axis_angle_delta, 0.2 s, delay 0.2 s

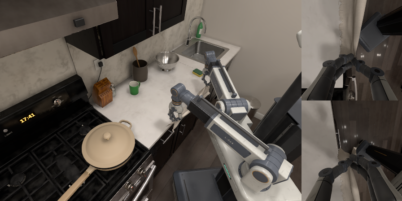R 11 -581 107, -14 15 -98, -68 70 21, 0, tips 0 -8 146, 12 2 147, -12 3 147. L 361 -234 106, -4 3 -100, -70 71 5, 0, tips 0 7 146, 12 -3 147, -12 -5 147. Camera 610 447 952, -9 -71 -69, -99 11 2

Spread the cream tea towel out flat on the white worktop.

right position: -1.5 1.5 -2.8; rotation: 0.73 0.69 0.00 11.1; thumb: 0.0 0.8 -0.3; index: 0.0 -0.7 -0.3; middle: 0.0 -0.7 -0.3
left position: -1.4 1.5 -2.8; rotation: 0.68 0.73 0.00 8.1; thumb: 0.0 -0.8 -0.4; index: 0.0 0.6 -0.3; middle: 0.0 0.7 -0.3
